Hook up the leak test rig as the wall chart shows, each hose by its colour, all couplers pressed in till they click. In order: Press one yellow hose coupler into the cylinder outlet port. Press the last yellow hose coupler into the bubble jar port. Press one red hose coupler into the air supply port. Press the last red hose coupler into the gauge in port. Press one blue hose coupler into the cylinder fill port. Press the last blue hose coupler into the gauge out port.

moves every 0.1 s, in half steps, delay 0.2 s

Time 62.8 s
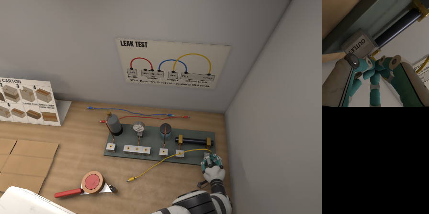C558 R563744324504541591511409540010t500488644i509497643m509509645r491511645l491497642e518627253

R496508499
R494510499498500502500m493494495
R496510501
R496510501m493493495
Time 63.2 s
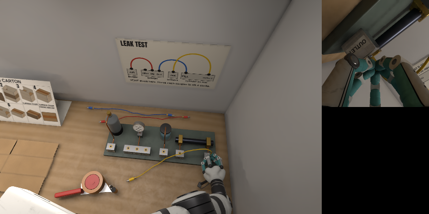C558 R563745324504541591511409540011t500488644i509497643m509510645r491512646l491498642e518628253

R496512501r506491494
R496512501
R496512501
hold
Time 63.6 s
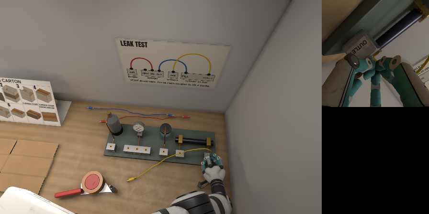C558 R564745324504540591511409540011t500488643i509498642m510511645r492512646l491498642e517629253

hold
R494508499
R494504499
R494502499492502500500
R494502499484500501500
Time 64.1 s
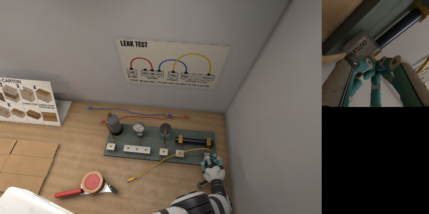C558 R563745324504540591511409540012t500488643i509498642m510511645r492513646l491498642e517629253

R496500499479500502500
R496502499477500502500
R496502499475500501500
R496500499473500503500
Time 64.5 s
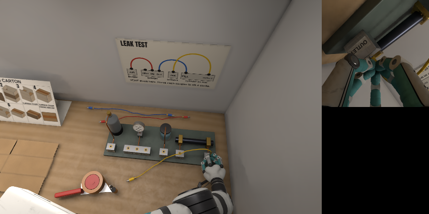C558 R563745323504548588511413547011t500488643i509498642m509510645r492512646l491498642e518623255

R494502499473500503500t500501500i497500499m494494496r505492495l502500499
R494502497477500502500t500499500i500500501m496497497r504495497l499499500
R494504497485500501500
Ri499500500l500499500
